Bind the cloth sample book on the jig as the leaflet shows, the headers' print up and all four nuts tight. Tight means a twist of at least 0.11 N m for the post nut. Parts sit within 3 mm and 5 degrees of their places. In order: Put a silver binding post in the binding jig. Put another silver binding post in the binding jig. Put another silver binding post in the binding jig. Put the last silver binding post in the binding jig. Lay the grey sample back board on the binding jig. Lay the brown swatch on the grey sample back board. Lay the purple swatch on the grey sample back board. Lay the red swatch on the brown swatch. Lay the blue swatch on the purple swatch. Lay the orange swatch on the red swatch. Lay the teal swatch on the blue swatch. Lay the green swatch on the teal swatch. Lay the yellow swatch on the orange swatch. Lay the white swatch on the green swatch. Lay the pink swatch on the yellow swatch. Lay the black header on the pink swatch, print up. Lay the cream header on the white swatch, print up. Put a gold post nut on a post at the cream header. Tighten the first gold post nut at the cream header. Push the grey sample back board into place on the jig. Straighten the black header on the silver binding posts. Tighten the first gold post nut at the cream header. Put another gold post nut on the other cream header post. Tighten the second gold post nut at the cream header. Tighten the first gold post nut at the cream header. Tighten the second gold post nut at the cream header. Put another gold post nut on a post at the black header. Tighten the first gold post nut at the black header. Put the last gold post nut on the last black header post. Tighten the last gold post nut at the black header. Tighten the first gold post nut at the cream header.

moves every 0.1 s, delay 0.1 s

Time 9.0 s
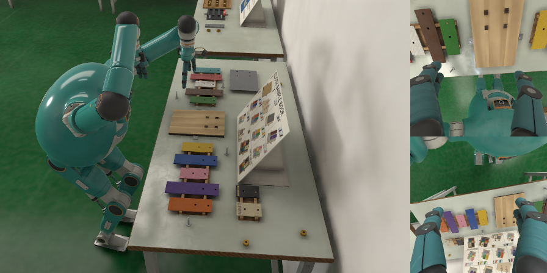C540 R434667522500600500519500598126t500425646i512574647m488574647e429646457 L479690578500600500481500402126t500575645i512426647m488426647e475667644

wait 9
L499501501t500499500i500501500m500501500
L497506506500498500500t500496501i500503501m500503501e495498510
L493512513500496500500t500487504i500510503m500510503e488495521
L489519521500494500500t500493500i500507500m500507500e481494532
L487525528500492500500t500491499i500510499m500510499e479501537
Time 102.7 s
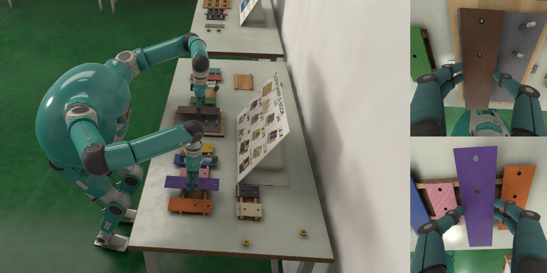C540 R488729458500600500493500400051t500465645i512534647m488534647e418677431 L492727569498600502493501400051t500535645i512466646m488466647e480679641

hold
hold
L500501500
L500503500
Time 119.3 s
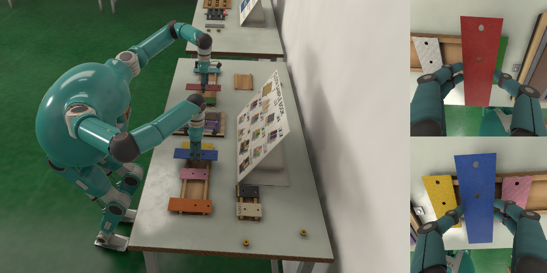C540 R489729496500600500493500400051t500465645i512534646m488534647e436676444 L496723609500600501494501400051t500534645i512466647m488466647e460678673

L496501453e527499467
L496500453e524497465
L497500453e523498462
L498501454
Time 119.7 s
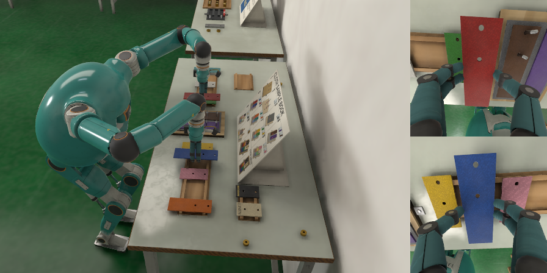C540 R489729496500600500493500400051t500465645i512534646m488534647e436676444 L494723589500600501494501400051t500534645i512466647m488466647e472678658

L498500457
L498504471500500500500
L500505486
L500506493
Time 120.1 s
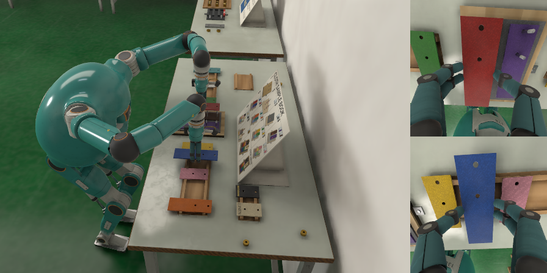C540 R489729496500600500493500400051t500465645i512534646m488534647e436676444 L493724571500600501494501400051t500534645i512466647m488466647e479678643

L499505494
L500503496
hold
hold
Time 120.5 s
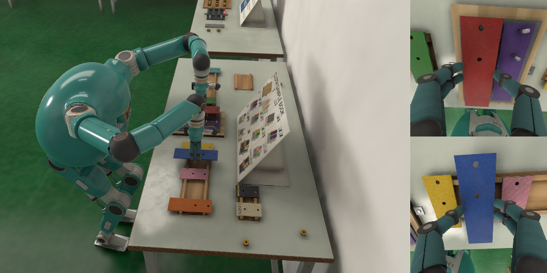C540 R489729496500600500493500400051t500465645i512534646m488534647e436676444 L493726568500600501494501400051t500534645i512466647m488466647e480679641

hold
hold
L500501500
L500503500
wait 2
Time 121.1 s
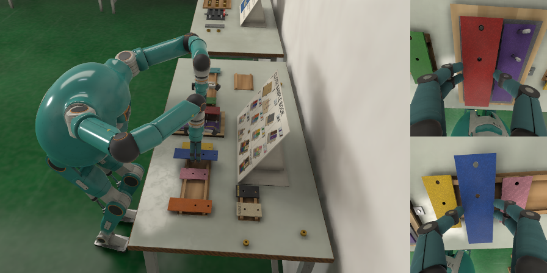C540 R489729496500600500493500400051t500465645i512534646m488534647e436676444 L493727568500600501494501400051t500534645i512466647m488466647e480680641

L500501500
hold
L500502500
L500502500
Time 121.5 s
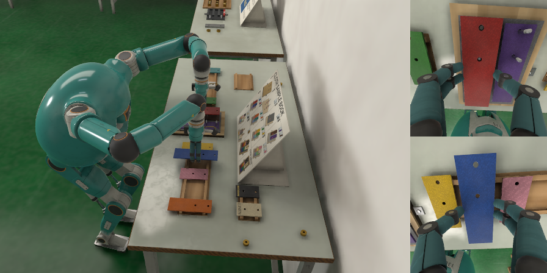C540 R489729496500600500493500400051t500465645i512534646m488534647e436676444 L493727568500600501494501400051t500534645i512466647m488466647e481680641

L500502500
hold
hold
hold
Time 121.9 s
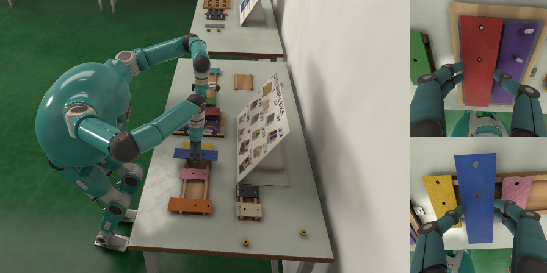C540 R489729496500600500493500400051t500465645i512534646m488534647e436676444 L494728568500600501494501400051t500534645i512466647m488466647e481680641

hold
L500500500
L500502500
L500504500
L501505500
L501505500
L500504500
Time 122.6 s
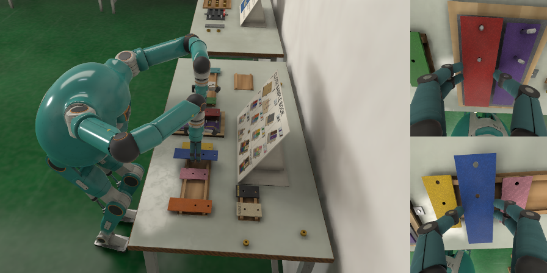C540 R489729496500600500493500400051t500465645i512534646m488534647e436676444 L494729568500600501494501400051t500534645i512466647m488466647e481681641

L499505500
L500505500
L500505500
L500503500
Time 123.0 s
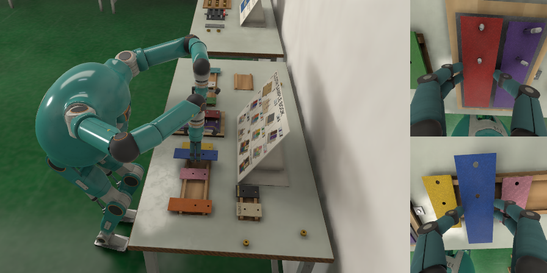C540 R489729496500600500493500400051t500465645i512534646m488534647e436676444 L494731569500600501494501400051t500534645i512466647m488466647e481682641

hold
hold
L500500500
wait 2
Lt500495499i500504499m500505499
Lt500500499i500501500m500501500
Lt500501500i500498500m500498500
Lt500502500i500497500m500497500
Lt500503500i500496500m500496500
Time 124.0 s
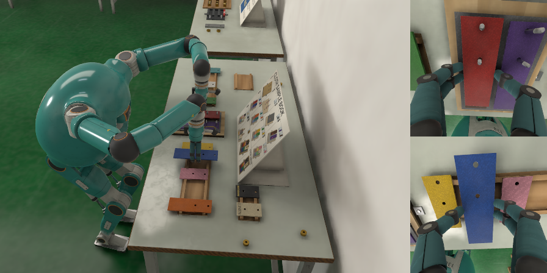C540 R489729496500600500493500400051t500465645i512534646m488534647e436676444 L494732569500600501494501400054t500536645i512465647m488465647e481682641

Lt500503500i500496500m500496500
hold
hold
hold
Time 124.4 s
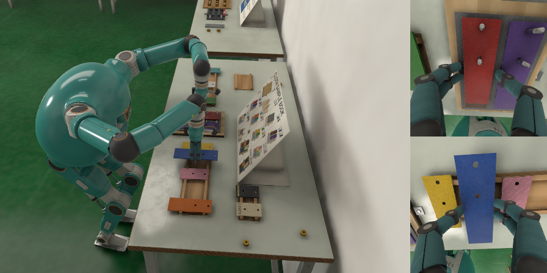C540 R489729496500600500493500400051t500465645i512534646m488534647e436676444 L494732569500600501494501400062t500539645i512461647m488461647e481682641

hold
Rt500511498i500490498m500491498
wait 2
L500491500
L499482500
L499478500
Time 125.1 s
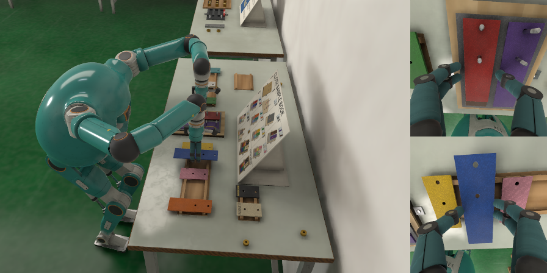C540 R489729496500600500493500400051t500465645i512533646m488533646e436676444 L494730568500600501494501400062t500539645i512461647m488461647e481682641

L500480503t500502501
L501487517e493491514
L502492532t500502500i500498500m500498500
L503495539
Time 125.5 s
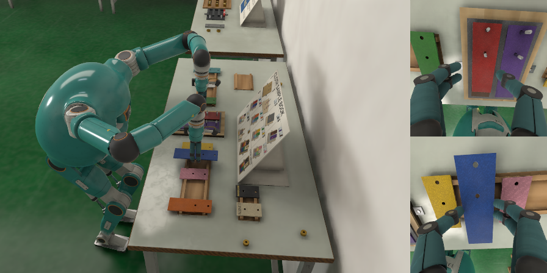C540 R489729496500600500493500400051t500465645i512533646m488533646e436676444 L494722573500600501494501400063t500541646i512461647m488461647e479678643

R500498502 L502496541
R500486512 L502498542
R501476524 L502500543
R501482534 L503503544
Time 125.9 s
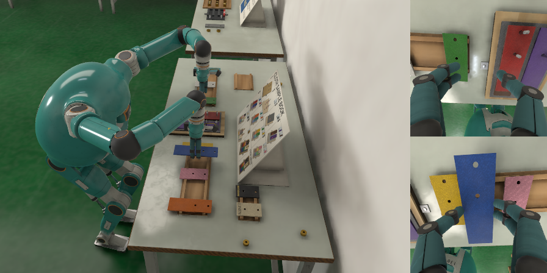C540 R489725500500600500493500400051t500465645i512533646m488533646e437674445 L495721592500600501494501400066t500542645i512459647m488459647e472677659

R502495540 L504504544
R503501541 L504504544
R503502540e518496528 L503503544
R502501540 L502503543e470496524
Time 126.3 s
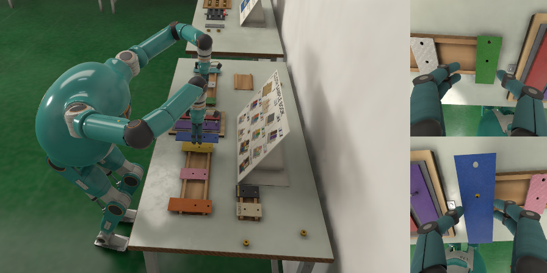C540 R491722517500600500493500400051t500465645i512533646m488533646e446672456 L496723611500600501494501400066t500542645i512459647m488459647e460678673

R501500540 L501503543500500500500
R502499540 L501503544
R502502540 L501505545
R502502541 L502504545
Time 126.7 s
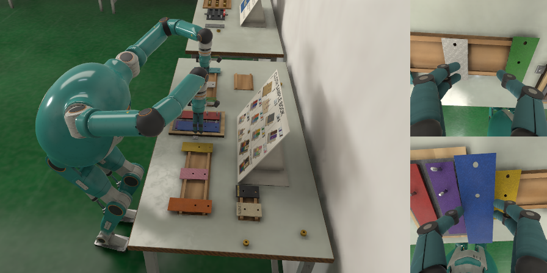C540 R491723535500600500493500400051t500465645i512533646m488533646e453671469 L497724631500600500494500400066t500542645i512459647m488459647e447677683

R501503539 L503504544
R501504527 L503503544
R501506513 L504503544500500500500
R501506507 L504503545
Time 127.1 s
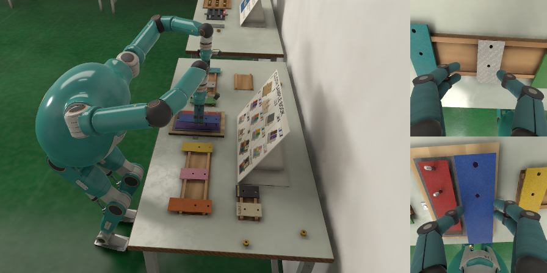C540 R492724549500600500493500400051t500465645i512533646m488533646e458672482 L498726651500600500494500400066t500542645i512459647m488459647e436675688

R500506506 L503503545
R500504504 L502503545
L502503542
L502506530
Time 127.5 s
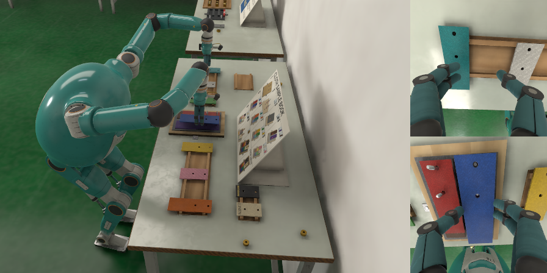C540 R492726551500600500493500400051t500465645i512533646m488533646e459673484 L500727671500600500494500400066t500542645i512459647m488459647e429674690

L501509518
L501510513
L501509512
L501506508
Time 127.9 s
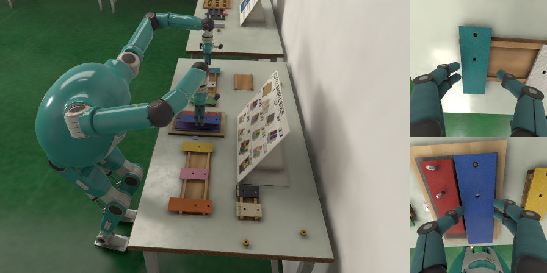C540 R492726551500600500493500400051t500465645i512533646m488533646e459673484 L500731679500600500494500400066t500542645i512459647m488459647e427674691

hold
hold
hold
hold
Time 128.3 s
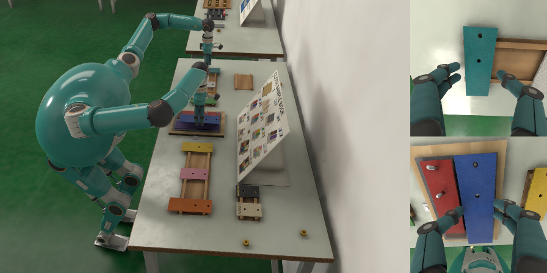C540 R492726551500600500493500400051t500465645i512533646m488533646e459673484 L501732680500600500494500400066t500542645i512459647m488459647e427674691

hold
R501500500500500499500
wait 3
R500501501
R500502501
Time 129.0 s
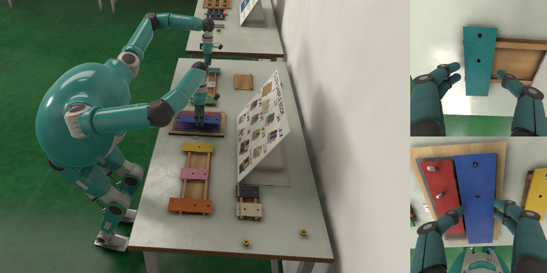C540 R492726551501600500493500400051t500465645i512533646m488533646e459673484 L501732680500600500494500400066t500542645i512459647m488459647e427674691

R500502500
hold
hold
R500500500
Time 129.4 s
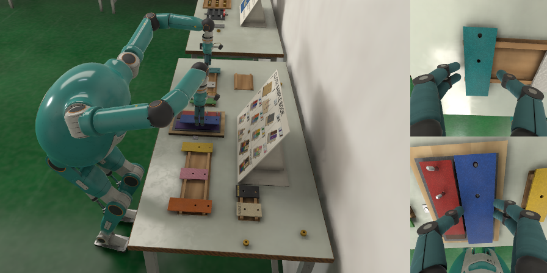C540 R492727551501600500493500400051t500465645i512533646m488533646e459673484 L501732680500600500494500400066t500542645i512459647m488459647e427674691

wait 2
R500502500
R499503500
R499505500e499498499
R500506499
R500506499
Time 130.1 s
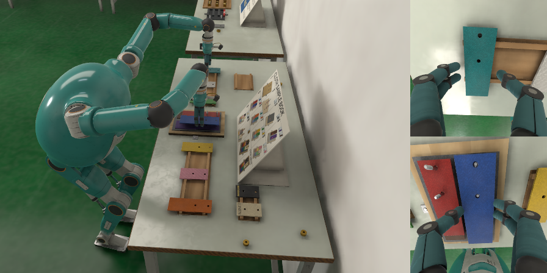C540 R492728551501600500493500400051t500465645i512533646m488533646e459673484 L501732680500600500494500400066t500542645i512459647m488459647e427674691

R500506500
R500505500
R500504500
hold
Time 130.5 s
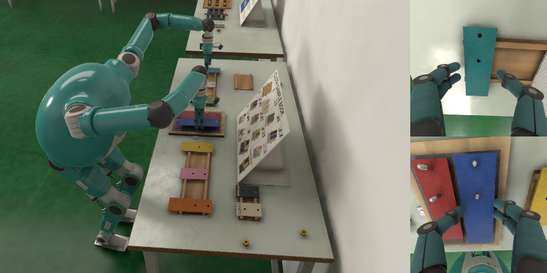C540 R492731551501600500493500400051t500465645i512533646m488533646e459674484 L501732680500600500494500400066t500542645i512459647m488459647e427674691

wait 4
Rt500506499i500495499m500496499
Rt500501500i500499500m500499500
Rt500498500i500502500m500501500
Rt500497500i500503500m500503500
Rt500497500i500504500m500504500
Rt500497500
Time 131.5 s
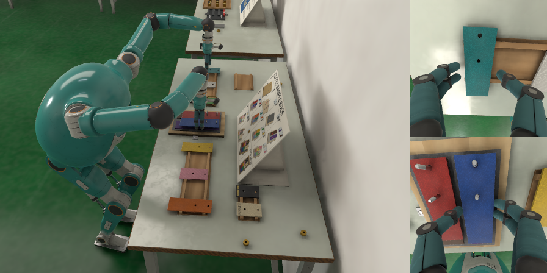C540 R492731551501600500493500400055t500463645i512535646m488535646e459674484 L501732680500600500494500400066t500542645i512459647m488459647e427674691

Rt500498500m500503500
hold
Ri500501500
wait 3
R500492500
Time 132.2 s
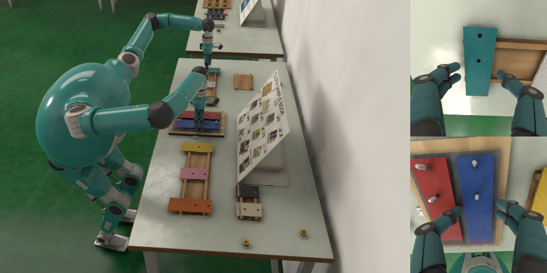C540 R492731551501600500493500400061t500461645i512538646m488539646e459674484 L501732680500600500494500400066t500542645i512459647m488459647e427674691

R501483499
R501479499
R500481497t500499500i500502500m500501500
R499488483
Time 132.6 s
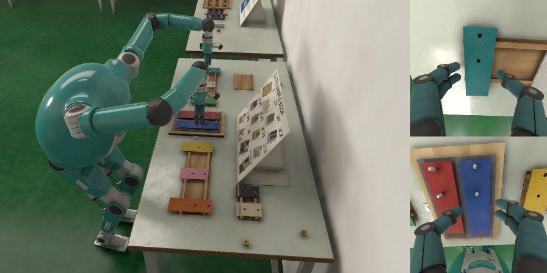C540 R492724550501600500493500400061t500460645i512538646m488539646e458672484 L501732680500600500494500400066t500542645i512459647m488459647e427674691

R498494468t500498500i500502500m500502500
R497497461
R497497460
R498499459e485498467
